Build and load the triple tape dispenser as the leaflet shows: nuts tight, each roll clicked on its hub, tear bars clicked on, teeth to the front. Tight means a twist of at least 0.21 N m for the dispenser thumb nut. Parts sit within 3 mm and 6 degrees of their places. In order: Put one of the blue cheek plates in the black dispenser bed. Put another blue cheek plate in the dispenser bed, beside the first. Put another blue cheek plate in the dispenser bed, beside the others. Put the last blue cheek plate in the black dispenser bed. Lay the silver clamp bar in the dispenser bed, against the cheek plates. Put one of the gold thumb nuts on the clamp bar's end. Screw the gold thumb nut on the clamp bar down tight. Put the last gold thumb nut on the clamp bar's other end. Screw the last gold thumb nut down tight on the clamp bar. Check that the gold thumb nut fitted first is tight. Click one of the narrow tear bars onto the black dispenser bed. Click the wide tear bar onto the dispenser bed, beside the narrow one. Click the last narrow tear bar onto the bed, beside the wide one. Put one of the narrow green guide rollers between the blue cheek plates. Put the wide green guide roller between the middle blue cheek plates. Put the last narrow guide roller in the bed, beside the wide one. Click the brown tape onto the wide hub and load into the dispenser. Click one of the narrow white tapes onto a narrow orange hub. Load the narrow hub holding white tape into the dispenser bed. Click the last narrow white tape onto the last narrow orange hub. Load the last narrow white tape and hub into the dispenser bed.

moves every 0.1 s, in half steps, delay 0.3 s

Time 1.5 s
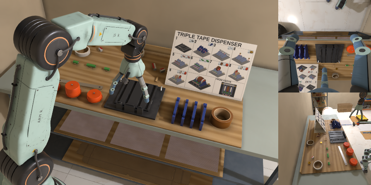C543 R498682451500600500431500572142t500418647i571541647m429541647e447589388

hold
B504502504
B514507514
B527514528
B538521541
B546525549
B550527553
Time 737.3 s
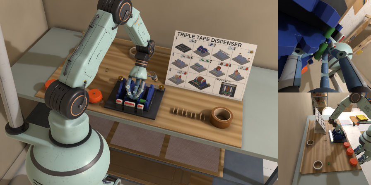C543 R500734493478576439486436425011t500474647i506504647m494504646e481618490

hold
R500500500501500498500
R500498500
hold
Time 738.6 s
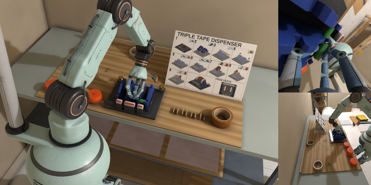C543 R500734493478577440485436424011t500474647i506504647m494504646e481617490

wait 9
R500502500
hold
R500502500
R500502500499500497500
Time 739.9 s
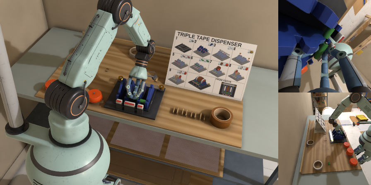C543 R501734493478577439485436424011t500474647i505504647m494504646e481618490

R498504499
hold
R500502500
R502502501
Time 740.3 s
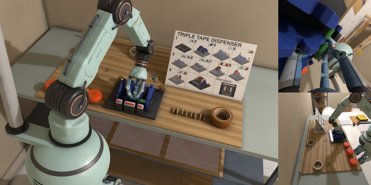C543 R500735493479577439485436425011t500474647i505504647m494504646e481618490

R500502500
R500502500499500497500
R500504500
R499504497
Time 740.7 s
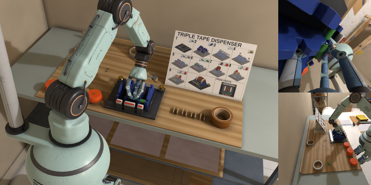C543 R500736493479576439485436425011t500474647i505504647m494504646e481618490

R499504497
R500500500
hold
hold
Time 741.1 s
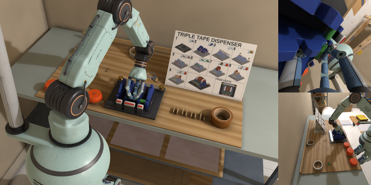C543 R500736493480576439484436425011t500474647i505504647m494504646e481619491

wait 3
R501500498
hold
hold
R500502500
hold
R500502500
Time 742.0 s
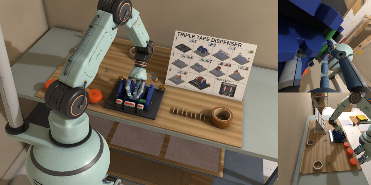C543 R500736493480576439484436425011t500474647i505504647m494503646e481619491

R500502500
R500504500
hold
R498502499
hold
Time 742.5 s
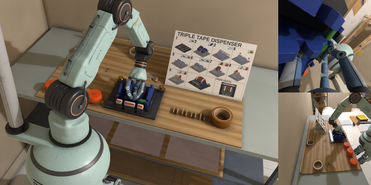C543 R500736493480576439484436425011t500474647i505504647m494503646e481619491

hold
R500500500t500506498i492495495m506496496
Rt500502500i497498499m502499499
R501498503t500499500i501501500m499501500
Rt500497500i503502500m497502500
R501498503t500495500i505502500m496502500
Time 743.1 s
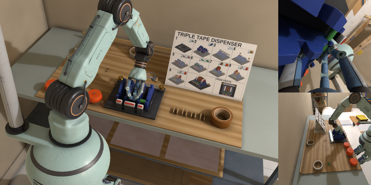C543 R500737493480576439484436425011t500474647i505504647m494503646e481619491

Rt500485499i521512499m481511500
Ri520511499
Rt500494499m484509500
Rt500504500i510505500
